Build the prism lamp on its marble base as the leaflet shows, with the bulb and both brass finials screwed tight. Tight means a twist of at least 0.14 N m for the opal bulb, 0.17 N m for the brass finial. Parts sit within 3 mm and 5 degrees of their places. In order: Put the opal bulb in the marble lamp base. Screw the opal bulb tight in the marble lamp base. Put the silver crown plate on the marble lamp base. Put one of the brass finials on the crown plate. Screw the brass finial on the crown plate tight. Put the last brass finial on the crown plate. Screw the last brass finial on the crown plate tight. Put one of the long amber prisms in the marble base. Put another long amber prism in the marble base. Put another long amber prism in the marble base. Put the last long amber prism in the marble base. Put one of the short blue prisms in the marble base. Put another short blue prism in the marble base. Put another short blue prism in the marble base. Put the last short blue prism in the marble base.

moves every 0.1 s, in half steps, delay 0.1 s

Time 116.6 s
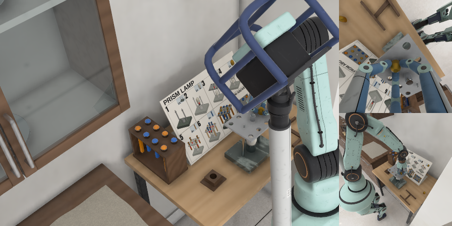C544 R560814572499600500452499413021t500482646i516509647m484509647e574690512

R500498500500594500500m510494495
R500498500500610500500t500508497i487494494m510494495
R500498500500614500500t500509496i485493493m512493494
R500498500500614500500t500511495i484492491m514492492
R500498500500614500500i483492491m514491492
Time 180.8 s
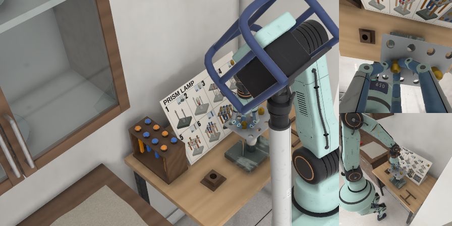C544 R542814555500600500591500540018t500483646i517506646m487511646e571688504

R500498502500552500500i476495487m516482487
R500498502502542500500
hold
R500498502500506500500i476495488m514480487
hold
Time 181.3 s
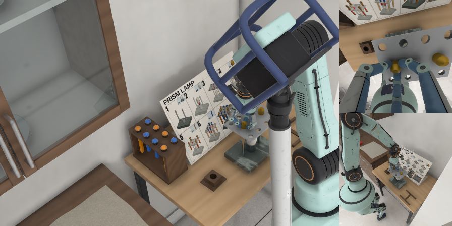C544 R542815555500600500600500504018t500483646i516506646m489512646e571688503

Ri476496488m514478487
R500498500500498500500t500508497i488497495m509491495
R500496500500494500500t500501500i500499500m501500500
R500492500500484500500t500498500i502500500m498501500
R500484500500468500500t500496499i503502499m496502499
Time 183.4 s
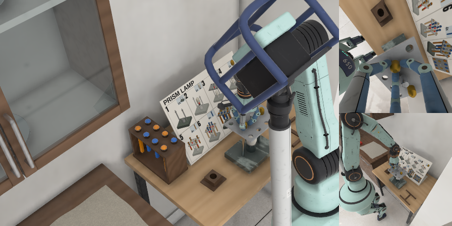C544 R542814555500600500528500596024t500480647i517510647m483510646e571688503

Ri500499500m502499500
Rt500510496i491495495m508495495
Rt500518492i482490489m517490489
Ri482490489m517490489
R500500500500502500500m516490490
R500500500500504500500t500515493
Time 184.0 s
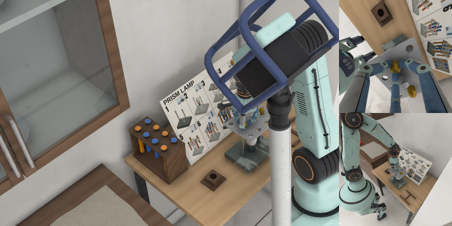C544 R542814555500600500528500596018t500483646i515508646m485509646e571688504

R500498500500510500500
R500500500500518500500
R500500500500532500500
R500498500500544500500t500515493i481491490m516488490
R500498500500550500500t500517491i478491487m518485487
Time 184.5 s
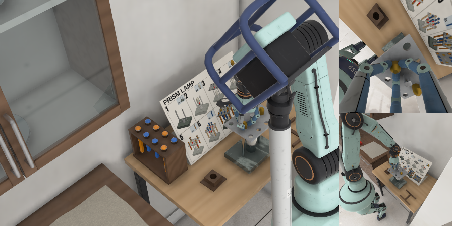C544 R542814555500600500542500591018t500483646i516507646m487510646e571688504

R500498498500552500500t500519490i475491485m519483485
R500498500500552500500i473492484m519481484
R498498500500548500500t500520490m517479485
R498498500500530500500i472494484m516477485
Rm515475485
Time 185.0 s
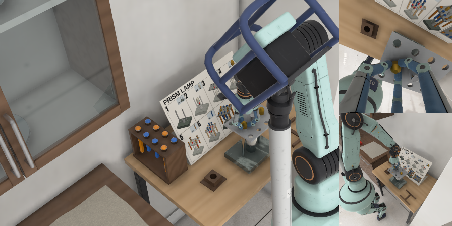C544 R542815555499600500580501560018t500484646i517505646m490514645e571688504

hold
Ri472496485m514473485
hold
Rt501520489i472497485m514472484
Rt501520489i472498485m514471484
R502496498
Rt501520489i473498485m513470483
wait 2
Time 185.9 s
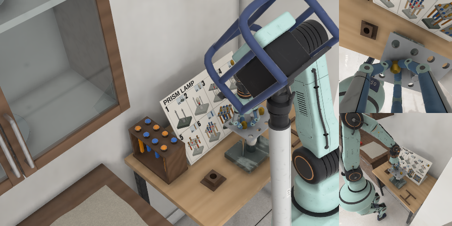C544 R542814555499600500581501559017t500483646i514506645m489513645e571688503

R500498498500498500500t501511495i487496494m511486492
R500496498500492500500t500501500i500499500m501500500
R502494498500476500500t500498500i502500500m498501500
R500496498502462500500t500496500i503501500m496502500
R500498498500466500500t500495499i504502499m494501499
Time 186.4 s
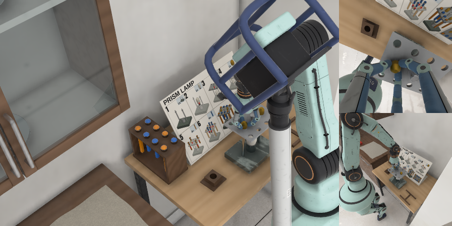C544 R542814555499600499575501566021t500481647i516508647m488515646e571688503

R500502500500480500500i504503499m493499500
R500502502500490500500i504504500m495498501
R500502500t500499500i501502501m497498501
hold
Rm499499500
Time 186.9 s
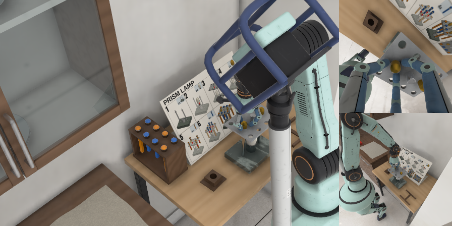C544 R542814555499600500561501579032t500476646i521512646m480514646e571688503

hold
hold
hold
R500500502
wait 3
Rt500504500i495498500m504497500
hold
Rt500504500i495497500m504497500
Rt500504500i495497500m504497500
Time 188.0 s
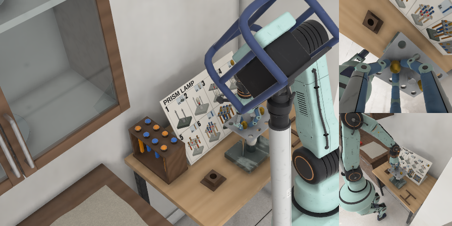C544 R542814555499600500562501579026t500479646i518510647m482511647e571688503

Rt500504500i495497500m504497500
Rt500500499i498499499m501499499
Rt500508496i488493493m512493493
Rt500517491i478487485m522487486
Rt500522488i472483479m528484480
R500500498i473484480
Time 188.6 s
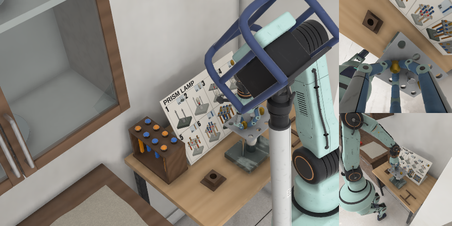C544 R542814555499600500562501579018t500482646i514508646m485509646e571688504

R500500498500502500500m526484481
R500498500500504500500
R500498500500508500500
R500498500500514500500
R500498500500524500500
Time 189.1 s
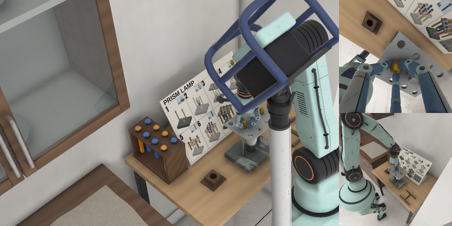C544 R542815555499600500565501576017t500483645i514508646m486509646e571688504

R498496500500538500500
R498496500500550500500m523482482
R498498502500552500500
R498498502500554500500i470489480m520478483
R498498504500554500500
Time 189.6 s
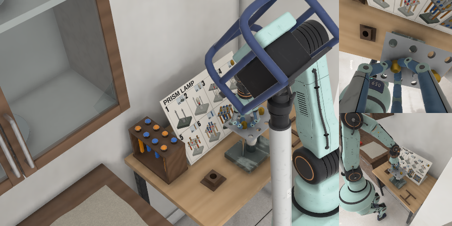C544 R542815555499600500589501545018t500483645i516504646m490513645e571688503

R500498500500554500500t500518490i472494483m516476484
R500496498500552500500t500520489i471496483m518474483
R498496500500540500500t500521489i469497482m518473482
R500496500500520500500i468499482m517472482
R500496498502506500500t501520489i469500482m516470481
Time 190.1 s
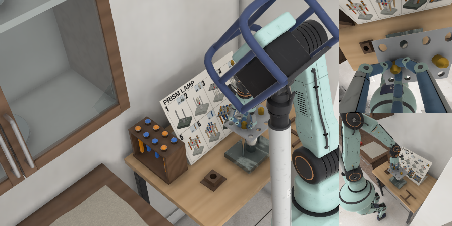C544 R542815556500600500600500506016t500484645i515500645m490514645e571688504

Rt501520488i469502482m516468480
hold
Rt500511495i483501493m512484491
Rt500500501i500499500m501500500
Rt500498500i502501500m498501500
Rt500496500i503502500m496501500
Rt500493500i506508500m492501500
